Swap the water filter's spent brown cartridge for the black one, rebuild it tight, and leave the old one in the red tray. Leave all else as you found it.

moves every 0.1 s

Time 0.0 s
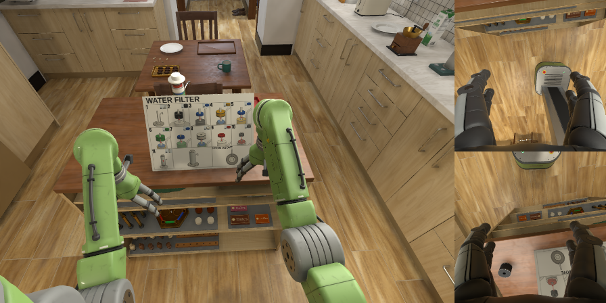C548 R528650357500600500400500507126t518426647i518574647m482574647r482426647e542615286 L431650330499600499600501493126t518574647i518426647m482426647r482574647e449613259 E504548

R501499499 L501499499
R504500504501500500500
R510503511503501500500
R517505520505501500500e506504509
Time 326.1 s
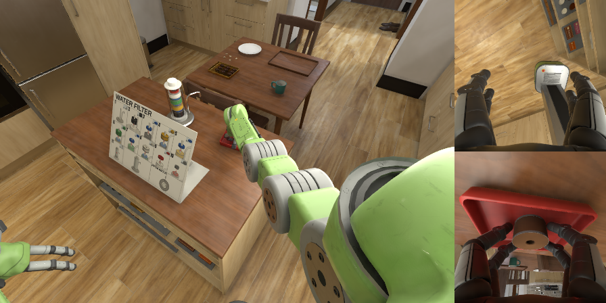C551 R514692432509589544402500521057t519463646i518536646m482533646r482468646e524610333 L388648278500600499588501547126t518574647i518426647m482426647r482574647e440612227 E472550

Rt500498500i500507501
Rt500502500i500506501
hold
Rm500500501
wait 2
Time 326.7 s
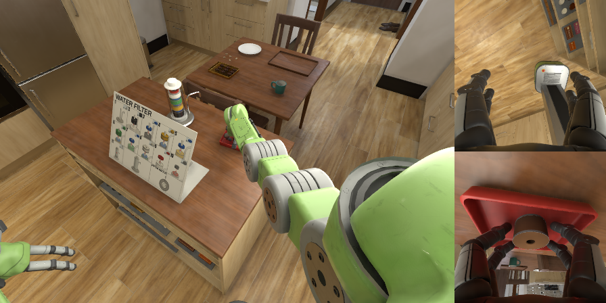C550 R514692432509589544402500521062t519463646i518541647m482537647r482463646e524609333 L388648278500600499588501547126t518574647i518426647m482426647r482574647e440612227 E472550

R499491494t500499500i500503500m500501500r500498500
R498482488
R497471485i500499500
R498464483500500500500i500495500
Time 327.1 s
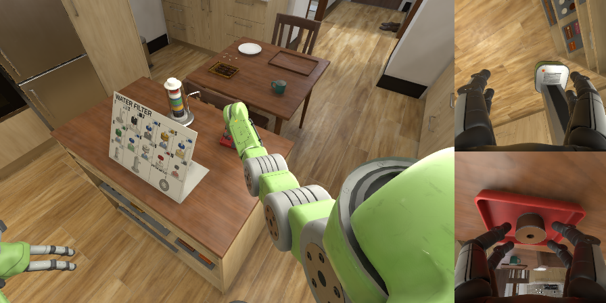C551 R514686428509589544402500521066t519462646i518543647m482538647r482462646e525617325 L388648278500600499588501547126t518574647i518426647m482426647r482574647e441612227 E472550

R501459482495500501500
R504457481490500502500
R507455483487500503500e504484510
R508458484486500503500e504480514
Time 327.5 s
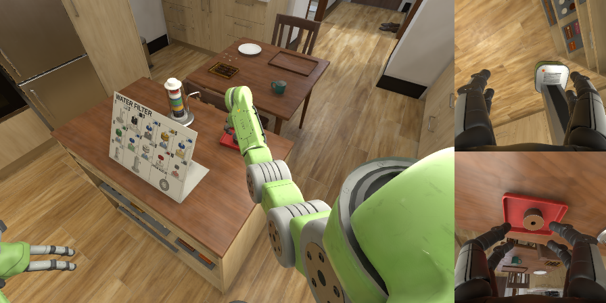C550 R515669421507594535402499520061t519462646i518539647m482538647r482462646e526617324 L388648278500600499588501547126t518574647i518426647m482426647r482574647e440612227 E472550

R507467488488500502500e503481515
R505477491492501501500
R503488494
hold
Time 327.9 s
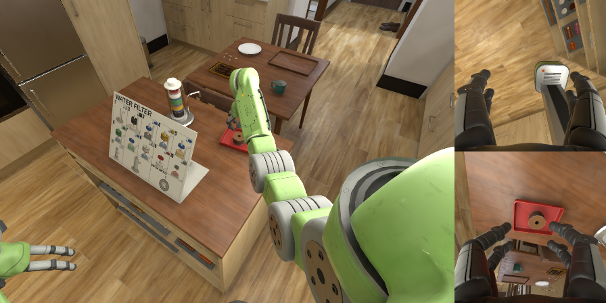C551 R517659416505597524402500521061t519462646i518539647m482538647r482462646e527612327 L388648278500600499588501547126t518574647i518426647m482426647r482574647e440612227 E472550

hold
hold
hold
hold
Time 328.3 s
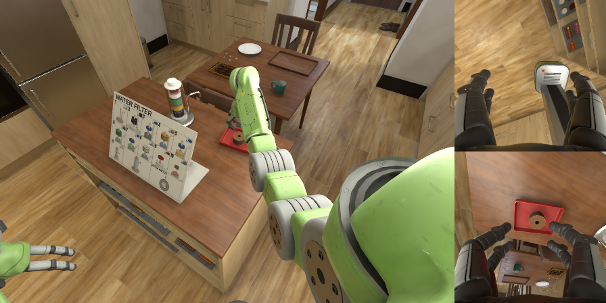C551 R517659417505597523402500521061t519462646i518539647m482538647r482462646e527612327 L388648278500600499588501547126t518574647i518426647m482426647r482574647e440612227 E472550

hold
hold
hold
hold
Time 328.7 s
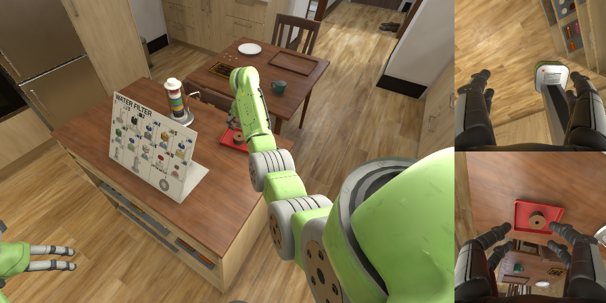C551 R517659417505597523402500521061t519462646i518539647m482538647r482462646e527612327 L388648278500600499588501547126t518574647i518426647m482426647r482574647e440612227 E472550

hold
hold
hold
hold
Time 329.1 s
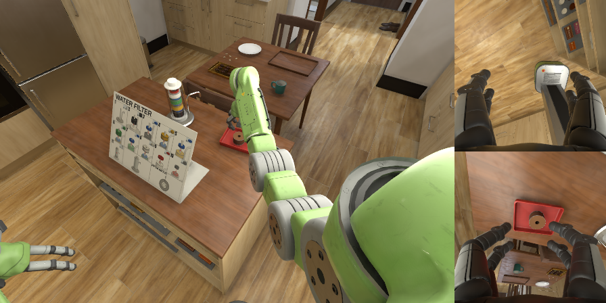C551 R517659417505597523402500521061t519462646i518539647m482538647r482462646e527612327 L388648278500600499588501547126t518574647i518426647m482426647r482574647e440612227 E472550

done
